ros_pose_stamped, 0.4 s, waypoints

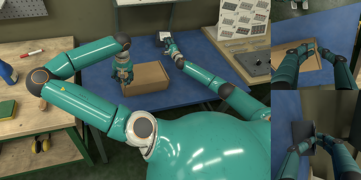R 819 30 928, 96 28 0, 0 0 100, 0, tips 0 -9 145, 12 8 147, -12 9 146. L 388 299 993, 5 1 -100, 1 100 1, 6, tips 0 12 145, 12 -11 147, -12 -11 147. Base. Camera -160 256 1608, 63 -2 -78, 0 -100 3
right_pose: {position: {x: 0.8189, y: 0.0299, z: 0.9280}, orientation: {x: 0.421, y: 0.567, z: 0.566, w: 0.425}}
right_gripper: {position: 0.0000}
right_thumb: {thumb_x: 0.0000, thumb_y: -0.0086, thumb_z: 0.1454}
right_index: {index_x: 0.0115, index_y: 0.0076, index_z: 0.1469}
right_middle: {middle_x: -0.0115, middle_y: 0.0085, middle_z: 0.1464}
left_pose: {position: {x: 0.3877, y: 0.2989, z: 0.9934}, orientation: {x: 0.007, y: 1.000, z: 0.006, w: 0.027}}
left_gripper: {position: 0.0062}
left_thumb: {thumb_x: 0.0000, thumb_y: 0.0124, thumb_z: 0.1451}
left_index: {index_x: 0.0115, index_y: -0.0109, index_z: 0.1468}
left_middle: {middle_x: -0.0115, middle_y: -0.0109, middle_z: 0.1466}
base: {forward: 0.0000, left: 0.0000, turn_left: 0.000}

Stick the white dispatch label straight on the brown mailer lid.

right_pose: {position: {x: 0.8158, y: 0.0302, z: 0.9357}, orientation: {x: 0.421, y: 0.567, z: 0.566, w: 0.425}}
right_thumb: {thumb_x: 0.0000, thumb_y: 0.0137, thumb_z: 0.1323}
right_index: {index_x: 0.0115, index_y: -0.0108, index_z: 0.1375}
right_middle: {middle_x: -0.0115, middle_y: -0.0078, middle_z: 0.1382}
left_gripper: {position: 0.0063}
left_index: {index_x: 0.0115, index_y: -0.0109, index_z: 0.1460}
left_middle: {middle_x: -0.0115, middle_y: -0.0114, middle_z: 0.1461}
base: {forward: 0.0006, left: -0.0001, turn_left: 0.000}
